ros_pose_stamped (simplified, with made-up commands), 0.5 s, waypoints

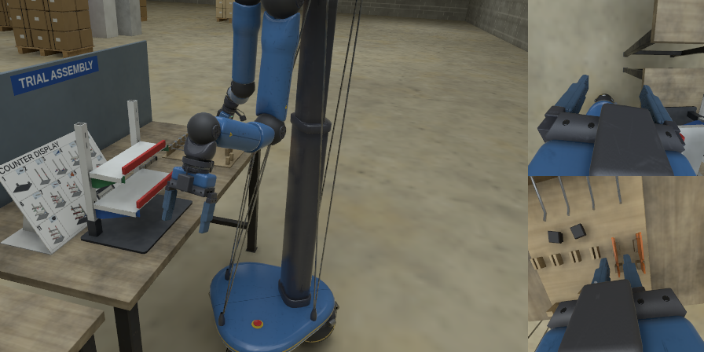R 111 -616 821, 28 -15 -95, -50 -87 -1, 27. L 378 512 1008, 24 25 -94, 77 -64 3, 94. Base. Camera 436 1386 1537, -25 -87 -42, -97 25 4
right_pose: {position: {x: 0.1112, y: -0.6161, z: 0.8206}, orientation: {x: 0.953, y: -0.256, z: 0.158, w: 0.039}}
right_gripper: {position: 0.0273}
left_pose: {position: {x: 0.3779, y: 0.5123, z: 1.0077}, orientation: {x: -0.891, y: -0.419, z: -0.164, w: 0.062}}
left_gripper: {position: 0.0940}
base: {forward: 0.0000, left: 0.0000, turn_left: 0.000}

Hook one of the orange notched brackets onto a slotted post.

right_pose: {position: {x: 0.1133, y: -0.6171, z: 0.7941}, orientation: {x: 0.952, y: -0.259, z: 0.159, w: 0.042}}
right_gripper: {position: 0.0243}
left_pose: {position: {x: 0.3783, y: 0.5129, z: 1.0072}, orientation: {x: -0.891, y: -0.419, z: -0.164, w: 0.062}}
base: {forward: 0.0006, left: -0.0006, turn_left: -0.001}
